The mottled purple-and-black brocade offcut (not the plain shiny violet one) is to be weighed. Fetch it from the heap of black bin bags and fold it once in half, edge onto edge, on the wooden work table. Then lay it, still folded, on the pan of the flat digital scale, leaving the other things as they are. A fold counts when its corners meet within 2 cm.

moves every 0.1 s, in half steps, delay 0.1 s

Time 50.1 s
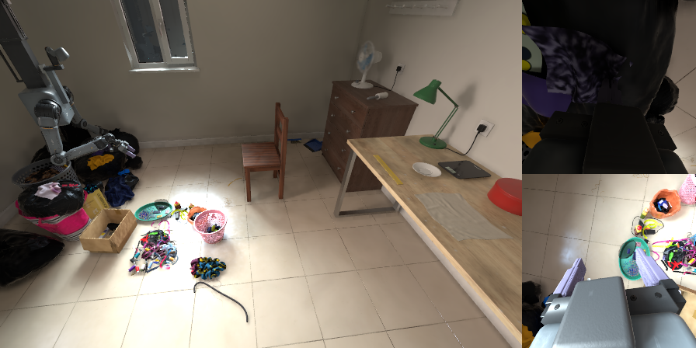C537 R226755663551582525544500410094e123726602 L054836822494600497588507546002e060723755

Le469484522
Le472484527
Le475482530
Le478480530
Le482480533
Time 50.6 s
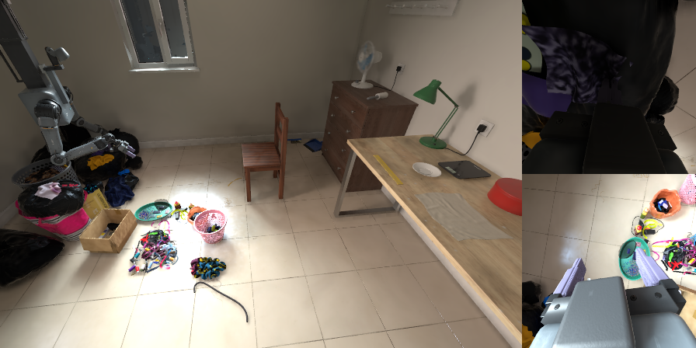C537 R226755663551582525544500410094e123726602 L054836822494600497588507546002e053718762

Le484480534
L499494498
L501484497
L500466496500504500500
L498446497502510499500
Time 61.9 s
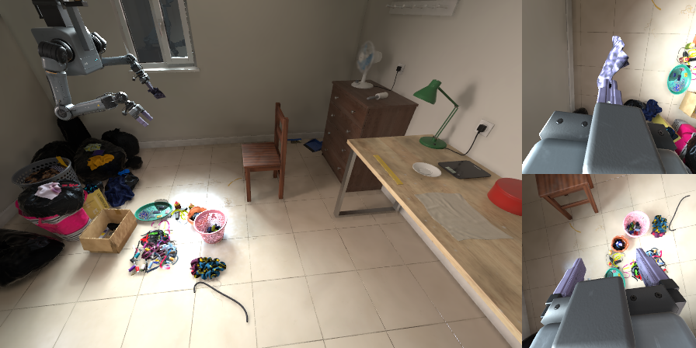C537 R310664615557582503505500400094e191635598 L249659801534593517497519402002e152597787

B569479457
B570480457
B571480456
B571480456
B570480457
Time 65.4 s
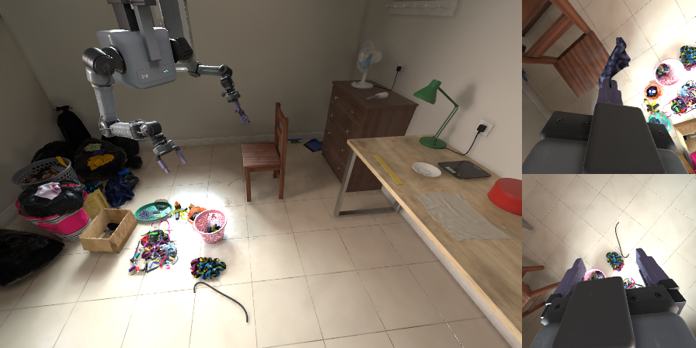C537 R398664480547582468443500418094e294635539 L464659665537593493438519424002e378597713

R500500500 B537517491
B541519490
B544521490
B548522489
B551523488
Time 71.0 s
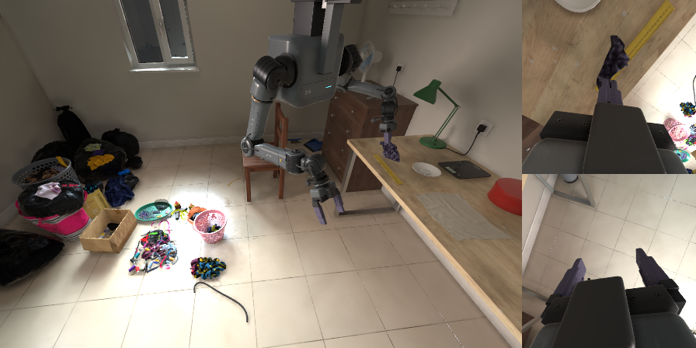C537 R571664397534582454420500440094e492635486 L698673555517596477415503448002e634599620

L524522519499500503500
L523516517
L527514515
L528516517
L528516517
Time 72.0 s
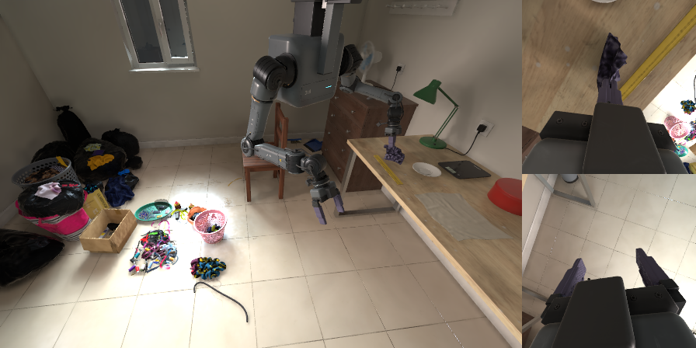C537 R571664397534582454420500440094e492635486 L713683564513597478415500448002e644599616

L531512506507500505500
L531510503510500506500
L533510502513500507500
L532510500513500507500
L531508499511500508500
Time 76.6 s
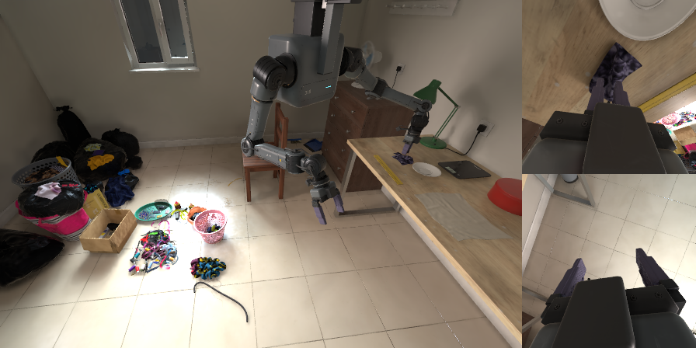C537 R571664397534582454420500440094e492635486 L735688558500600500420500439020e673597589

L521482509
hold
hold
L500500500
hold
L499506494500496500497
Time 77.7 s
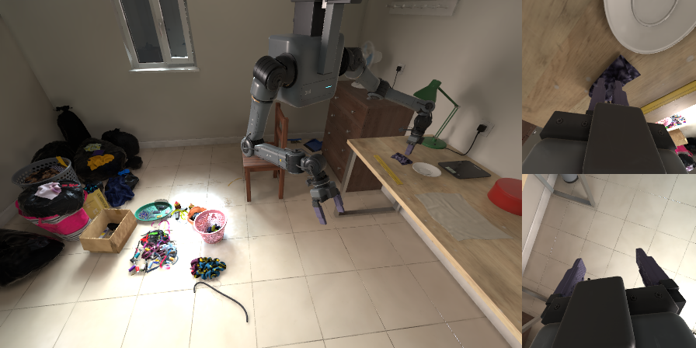C537 R571664397534582454420500440094e492635486 L736693553499600498428498431017e673601583

L498538497
L500532500500500500500
L500524500
L502516499
L500508500
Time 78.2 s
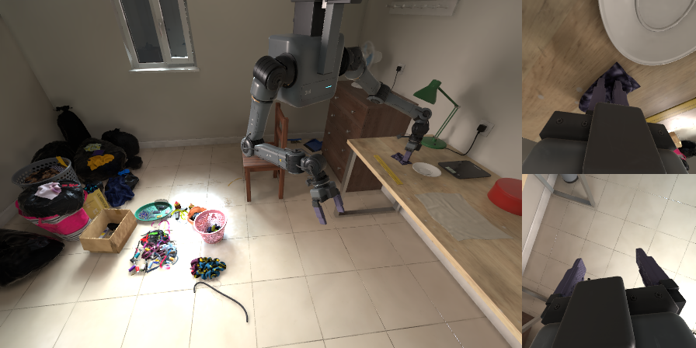C537 R571664397534582454420500440094e492635486 L735701552499600498429498430017e673603578

L501504502
hold
L500500500
hold
hold
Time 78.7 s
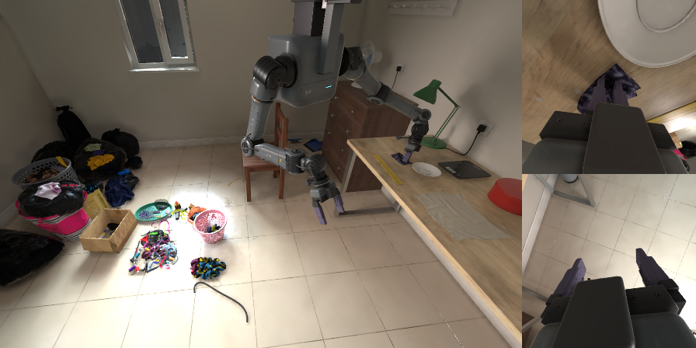C537 R571664397534582454420500440094e492635486 L736702553499600498429498430017e673603578

L500502500
L500504500
L500506500
L496506497500500500510
L493506495
L492504493498500501518
L488504491
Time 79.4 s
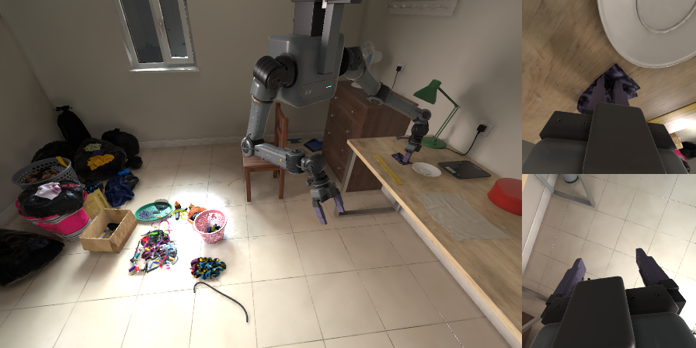C537 R571664397534582454420500440094e492635486 L735702552499600498429498430032e673603578

L490506494500500500512
L489506492
L489504492498500501509
L488504491
L489506492499500503508
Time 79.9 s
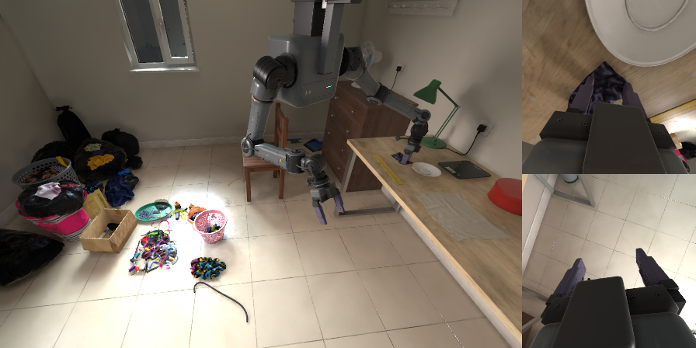C537 R571664397534582454420500440094e492635486 L733702550499600499429499430053e672604580

L489506492
L489506492498500501509
L488504491
L490506494
L493506495
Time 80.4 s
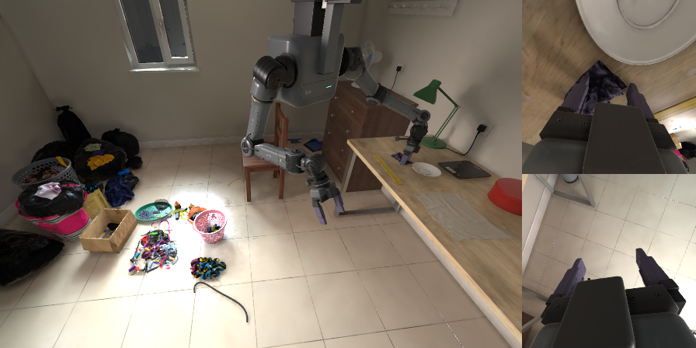C537 R571664397534582454420500440094e492635486 L732702549499600499429499430071e671605580

hold
hold
L496490497
L495478498
L499462503
L505456504500498500480
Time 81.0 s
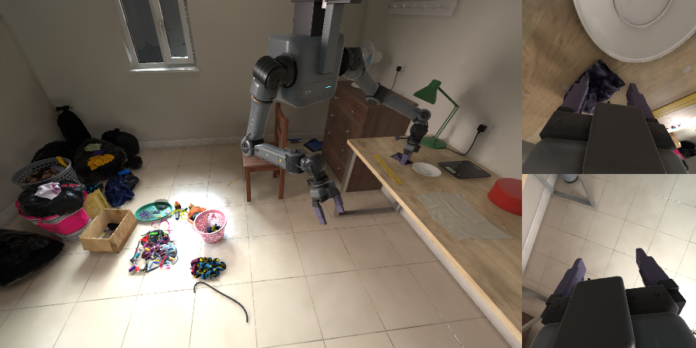C537 R571664396534582454420500440094e492635486 L731699548499600498429498430070e671603583

L506466506500486500500
L506480506501474502500
L505488509501468502500
L507490508500466500500
L506490510500466500500
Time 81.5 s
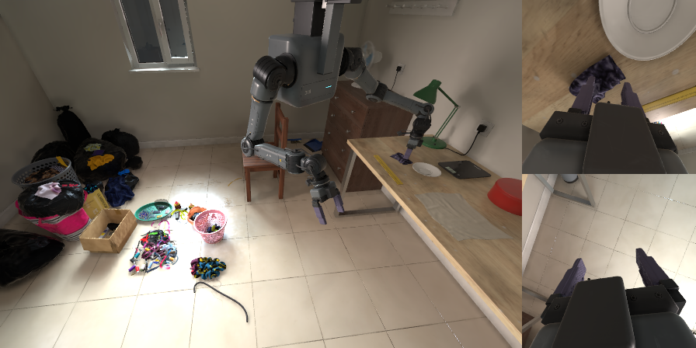C537 R571664396534582454420500440094e492635486 L732692550499600498444498417050e671602584

L506492510501466502500
L508492510501464502500
L509492509502464499500
L509492511502466499500
L507492512500466500500
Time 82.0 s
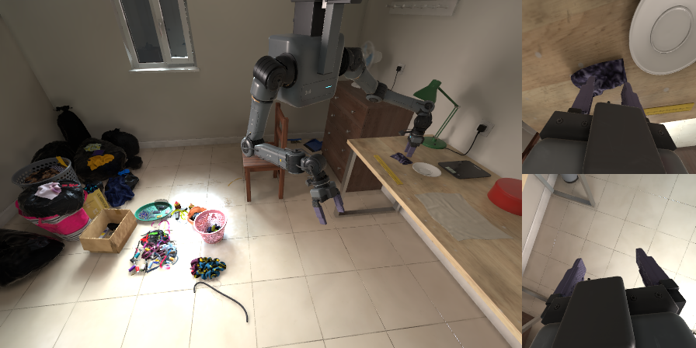C537 R571664397534582454420500440094e492635486 L735689553499600499475499403050e671602584

L509492511500466500500
L509492511501466502500
L508492510500466500500
L508492510502466499500
L505494509503472501500
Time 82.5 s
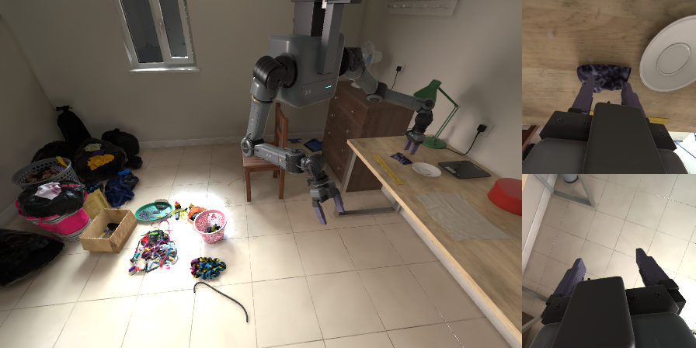C537 R571664397534582454420500440094e492635486 L737687556499600499508499400050e672602584

L506496506500478500500
L503498505500488500500
L499500503
hold
hold
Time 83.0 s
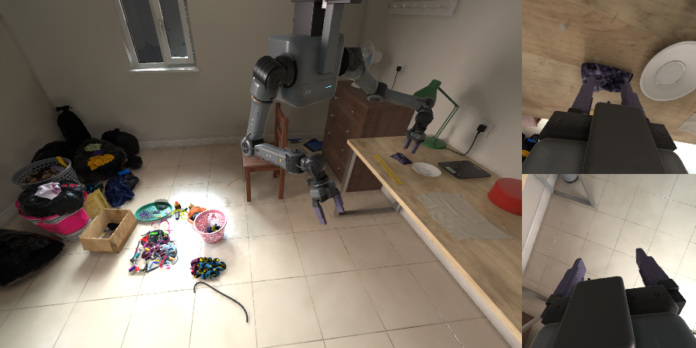C537 R571664397534582454420500440094e492635486 L737686557499600500522500402050e672602584

L490506506500500500470
L476514511
L466522517499500498500
L462528519e469506540
L466532517e475504532
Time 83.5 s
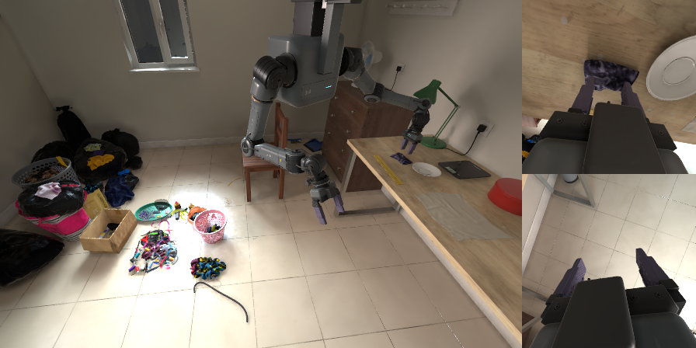C537 R571664396534582454420500440094e492635486 L732690560500600499522499402047e666604590

L475534512
L485536506
L495534503
L500528500
L500522500
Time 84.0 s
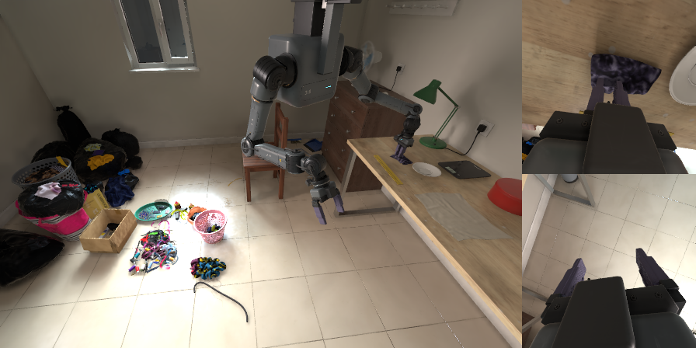C537 R571664397534582454420500440094e492635486 L727699562500600499522499402020e664606591

L500514500
L500508500
L502504499
L500502500
hold
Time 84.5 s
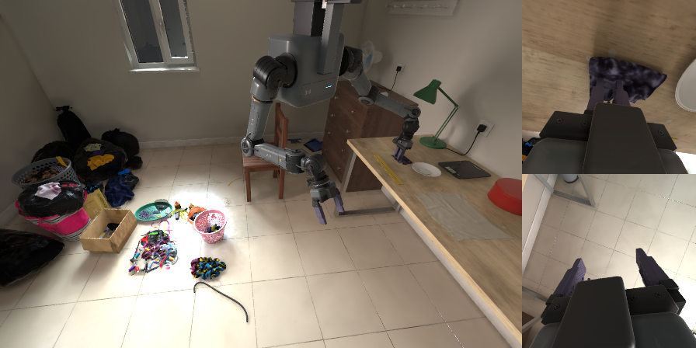C537 R571664397534582454420500440094e492635486 L727702562500600499522499402020e664607590

hold
hold
L500502500
hold
hold
L500502500
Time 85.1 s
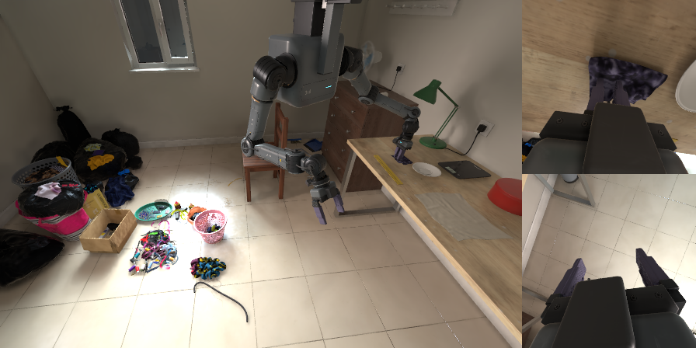C537 R571664397534582454420500440094e492635486 L727702562500600499522499402020e663607590

L503504498
L506504499
L508504498
L508502498
L507502496
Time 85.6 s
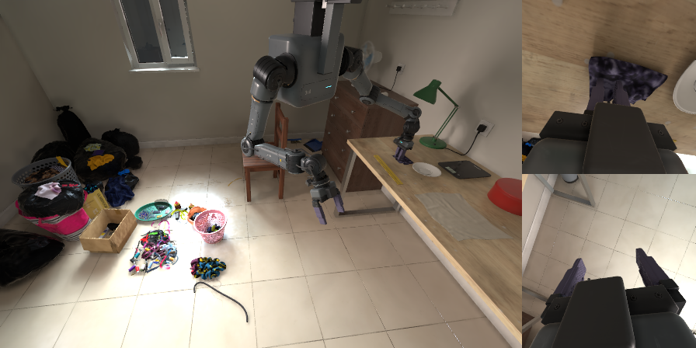C537 R571664397534582454420500440094e492635486 L729702562500600499522500402020e665607588

L507502496
L508502498
L508504498
L508502498
L506502499
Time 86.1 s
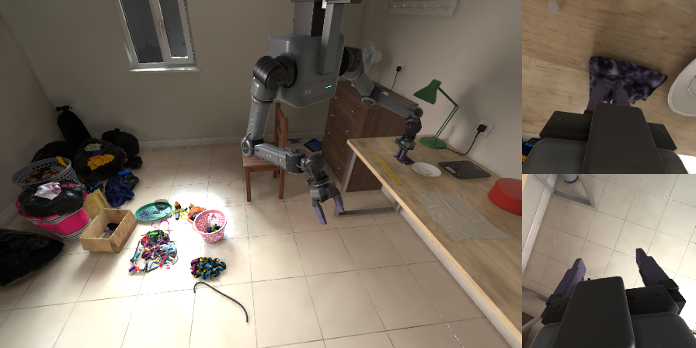C537 R571664397534582454420500440094e492635486 L731702561500600499522500402020e666607586

hold
L502502499
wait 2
L500490500
L500478500500500500540
L503468496502498499540
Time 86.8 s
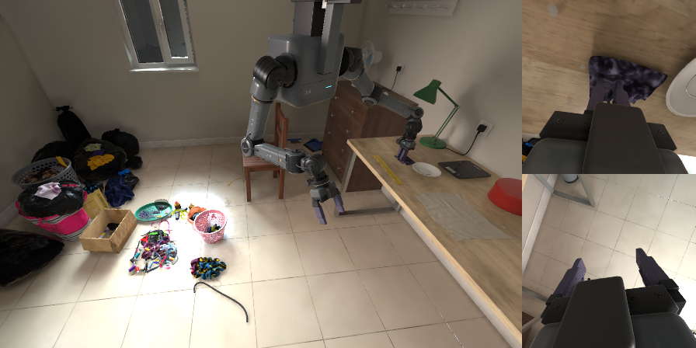C537 R571664396534582454420500440094e492635486 L731701561500600499522499402020e667606587

L501464490502494499540
L500470479500482500540
L500480470500470500540
L498484464500464500539
L500486463500464500500
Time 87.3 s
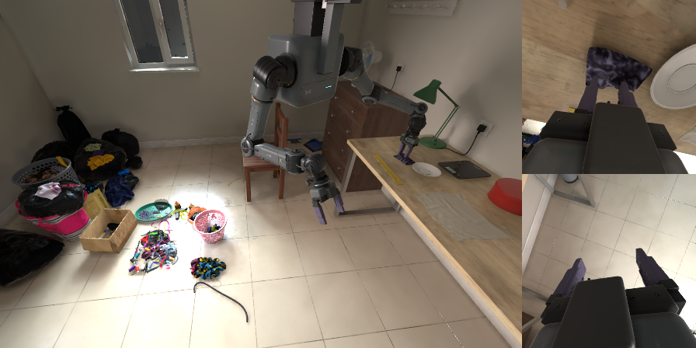C537 R571664397534582454420500440094e492635486 L732693556501600500538500407053e667607586

L501488470500470500500
L501490477500478500500
L499496487500488500500
hold
hold
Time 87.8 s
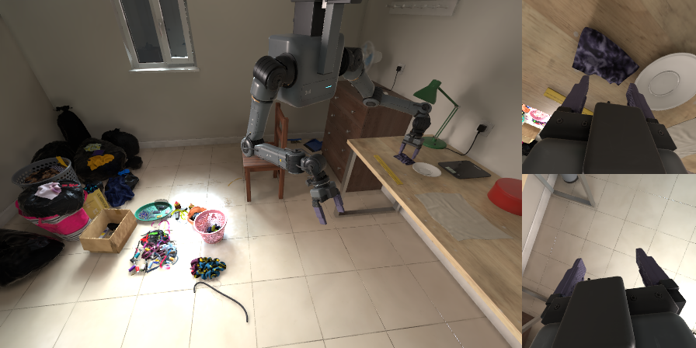C537 R571664397534582454420500440094e492635486 L732691550501600500557500418070e667608582

hold
L496508500500498500510
L492518498500494500500
L489526497499492503500
L490528499499494503500
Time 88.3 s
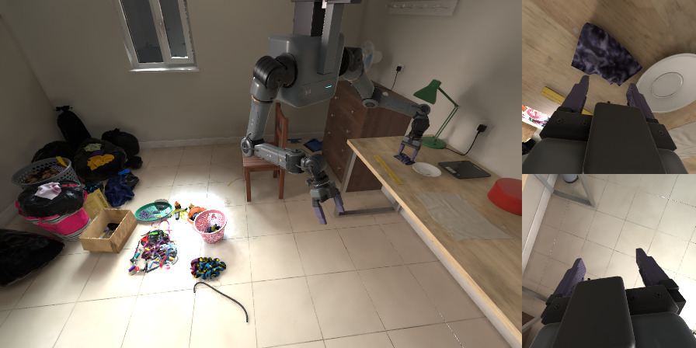C537 R571664397534582454420500440094e492635486 L730694549500600500560500420074e666610581

L495528498500496500500
L498530501
L500524500
L500516500
L500512500
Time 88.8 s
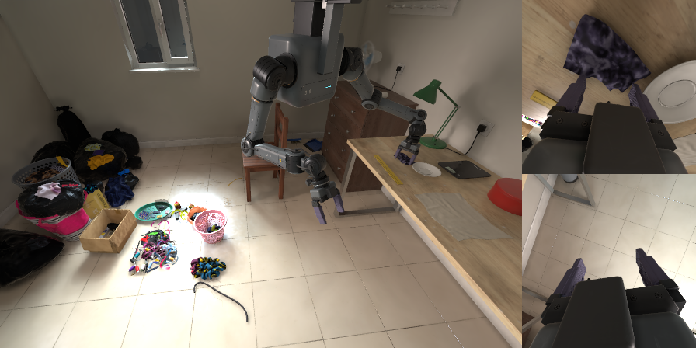C537 R571664397534582454420500440094e492635486 L729701549499600500561500421080e665611580

L500510500
hold
hold
hold
L500494500
L500488500
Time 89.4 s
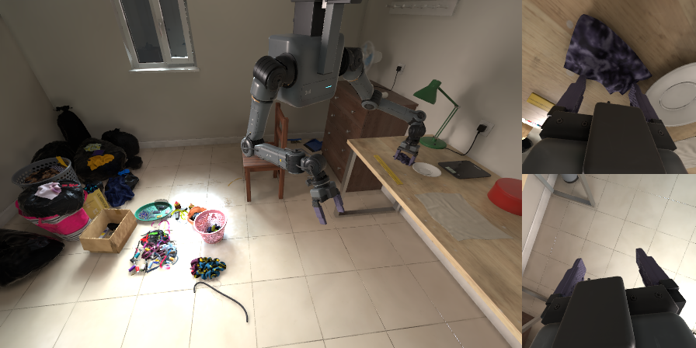C537 R571664397534582454420500440094e492635486 L729702549500600500561500421080e665611580

L498486501500504500500
L498486501500508500500
L497494499500512500500
L496504497500512500500
L497510499500508500500
